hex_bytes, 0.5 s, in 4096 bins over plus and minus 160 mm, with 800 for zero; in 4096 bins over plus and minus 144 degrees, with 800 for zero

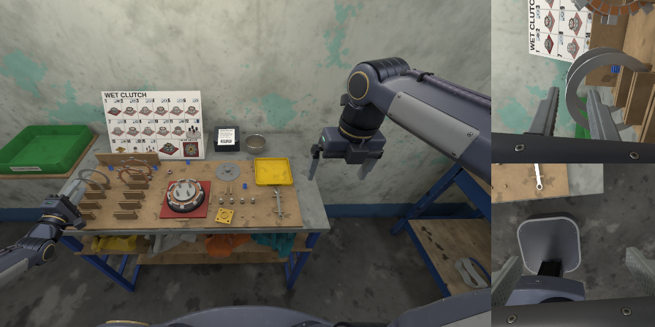R 212 386 340, 0 100 0, 100 0 1, 110. L -568 597 466, 1 3 100, 0 100 -3, 29. Base. Camera 723, 0 72 70, 100 0 0

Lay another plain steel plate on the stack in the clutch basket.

8008008008008008000007B38007FB80C7F47FBBC1800800800
